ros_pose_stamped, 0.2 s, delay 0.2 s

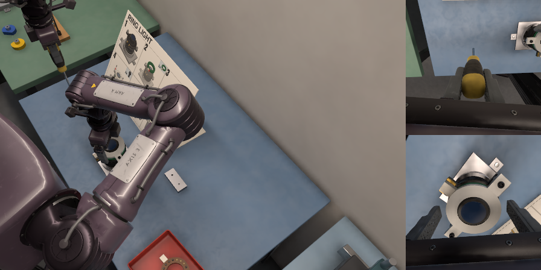R 335 78 985, 0 0 -100, 85 52 0, 102. L 383 310 1181, 0 0 -100, -35 -94 0, 28. Base. Camera 73 -474 1937, 43 32 -85, 64 -77 4
right_pose: {position: {x: 0.3347, y: 0.0777, z: 0.9849}, orientation: {x: 0.489, y: 0.872, z: 0.000, w: 0.000}}
right_gripper: {position: 0.1023}
left_pose: {position: {x: 0.3834, y: 0.3099, z: 1.1808}, orientation: {x: 0.984, y: -0.180, z: 0.000, w: 0.001}}
left_gripper: {position: 0.0284}
base: {forward: 0.0000, left: 0.0000, turn_left: 0.000}

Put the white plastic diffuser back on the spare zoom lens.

right_pose: {position: {x: 0.3346, y: 0.0763, z: 1.0027}, orientation: {x: 0.491, y: 0.871, z: 0.002, w: -0.004}}
left_pose: {position: {x: 0.3835, y: 0.3098, z: 1.1810}, orientation: {x: 0.984, y: -0.180, z: 0.000, w: 0.001}}
left_gripper: {position: 0.0000}
base: {forward: -0.0001, left: -0.0001, turn_left: 0.000}
